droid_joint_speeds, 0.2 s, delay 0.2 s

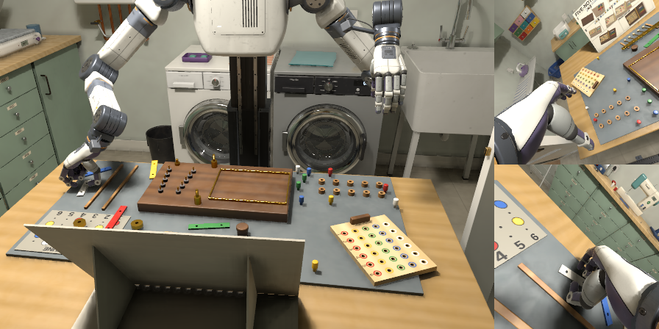R joints 14 46 -35 98 11 -98 110, 460 -414 867, 0 0 -100, 17 -99 0, 16, tips 17 25 106, 17 69 108, 6 43 74, -10 40 66, -22 39 60. L joints -12 40 36 140 52 -99 12, 368 388 1112, 0 0 -100, -100 0 0, 96, tips 15 12 123, 21 -106 124, 4 -106 125, -13 -107 122, -28 -104 102. Torso joints 840. Base. Camera 1418 181 1490, -87 -11 -48, -12 99 -2

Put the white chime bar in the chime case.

[0.00, -0.01, 0.00, -0.01, -0.01, 0.01, 0.00, 0.84, 0.000, 0.000, 0.000, 0.000, 0.000, 0.000, 0.000, 0.000, 0.000, 0.000, 0.000, 0.000, 0.000, 0.000, 0.000, 0.00, 0.00, 0.00, 0.00, 0.00, 0.00, 0.00, 0.00, 0.000, 0.000, 0.000, 0.000, 0.000, 0.000, 0.000, 0.000, 0.000, 0.000, 0.000, 0.000, 0.000, 0.000, 0.000, 0.000, 0.000, 0.000, 0.00]
